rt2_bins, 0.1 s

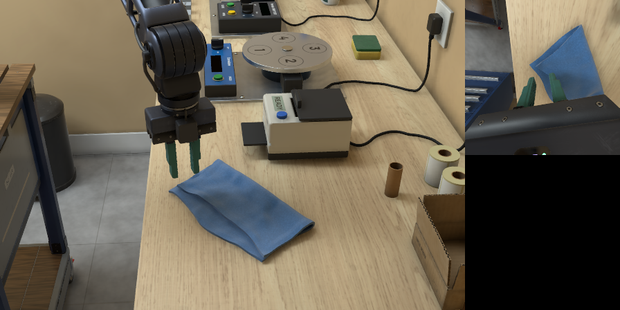R -417 -722 963, -2 -1 -100, 30 -95 0, 28. Camera -1291 -765 1574, 83 -4 -56, -5 -100 -1

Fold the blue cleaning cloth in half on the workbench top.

0 130 129 122 128 127 121 190
